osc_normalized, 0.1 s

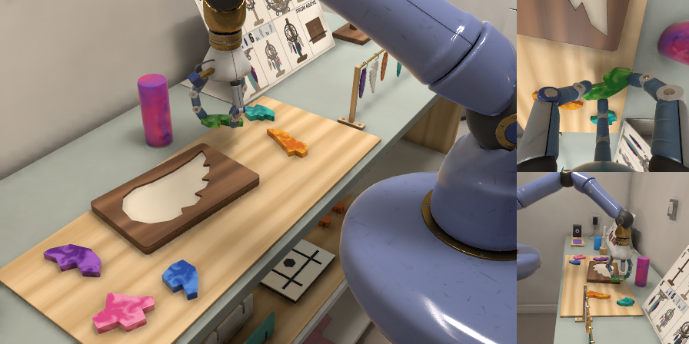R 581 -101 73, 0 0 -100, 88 -47 1, 45, tips 0 -27 146, 42 25 146, -14 8 148. Base. Camera -28 638 640, 47 -65 -60, -81 -59 0

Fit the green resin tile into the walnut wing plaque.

[-0.033, 0.104, -0.002, -0.003, 0.004, 0.245, 0.57, 0.000, 0.000, 0.000, 0.000, 0.000, 0.000, 0.000, 0.000, 0.000, 0.000, 0.000, 0.000]
